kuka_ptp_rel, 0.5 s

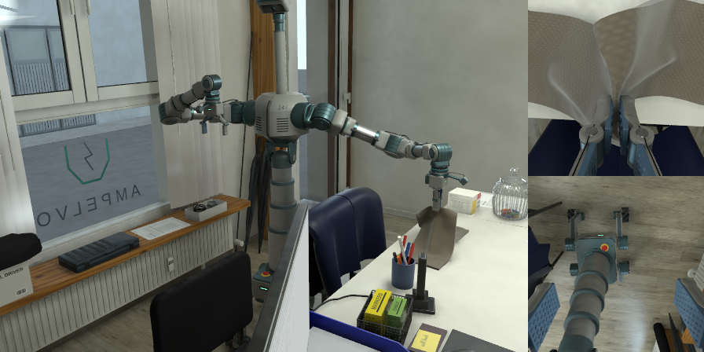R joints 94 36 -61 119 -72 115 -93, 361 -130 1174, 0 0 -100, 0 -100 0, 96. L joints 141 123 -118 79 62 -100 42, 155 761 907, -1 0 -100, 99 -14 -1, 4. Torso joints 390. Base. Camera 1949 1032 1539, -83 -48 -27, -49 87 -4

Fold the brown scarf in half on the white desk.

R: PTP_REL {A1 -0.09, A2 0.05, A3 -0.04, A4 0.10, A5 -0.07, A6 -0.06, A7 0.01}
L: PTP_REL {A1 -10.32, A2 -8.84, A3 7.09, A4 0.25, A5 9.28, A6 -2.08, A7 6.64}
L: GRIP(0.0)
